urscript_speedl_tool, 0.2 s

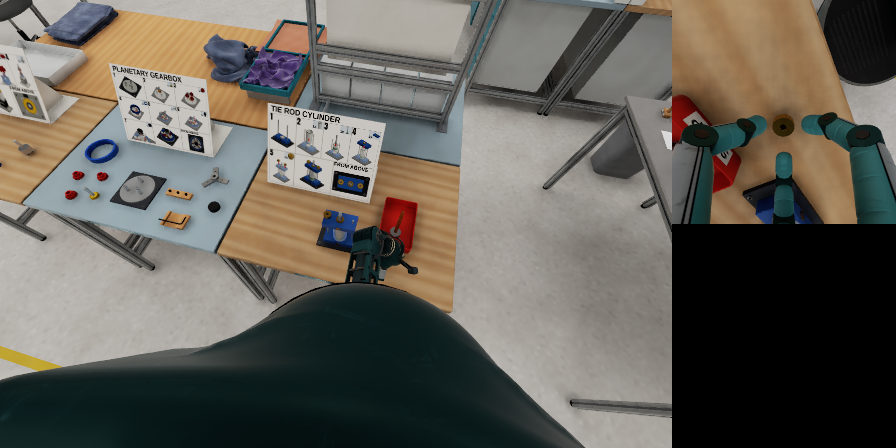R 150 878 343, 0 100 0, -95 0 -30, 41, tips 0 -29 152, 25 15 152, -25 15 152. Base. Camera 1720, 0 87 50, 100 0 0

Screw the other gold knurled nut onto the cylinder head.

speedl(in_tool([0.000, 0.000, 0.013, 0.00, 0.00, 0.00]), a=5)
rq_move(184)
set_thumb([0.000, 0.000, 0.000])
set_index([-0.005, -0.004, 0.000])
set_middle([0.000, 0.000, 0.000])
set_base([0.000, 0.000, 0.00])
